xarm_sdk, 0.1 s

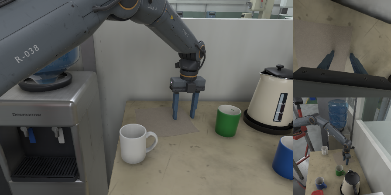R 802 89 13, -2 1 -100, 82 -56 -2, 65. Camera 167 -319 439, 64 64 -42, 71 -71 1
arm.set_servo_cartesian([801.7, 89.3, 12.8, -178.9, 0.1, 55.6])
arm.set_gripper_position(433)

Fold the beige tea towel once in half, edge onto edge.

arm.set_servo_cartesian([799.5, 90.8, 8.0, -177.9, 0.3, 55.9])
arm.set_gripper_position(432)
